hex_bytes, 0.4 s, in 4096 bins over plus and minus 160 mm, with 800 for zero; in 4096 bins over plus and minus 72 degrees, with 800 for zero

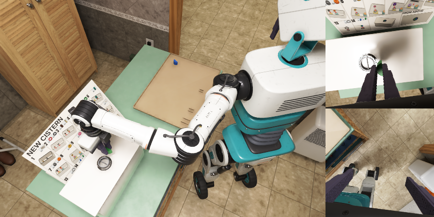R 591 670 876, 0 100 0, 98 0 21, 128. L -220 776 331, 1 100 0, 44 -1 90, 14. Base. Camera 1849, 0 83 55, 100 0 0

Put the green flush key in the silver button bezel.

80080080080080080000081A5F58D2800800800FFF800800800
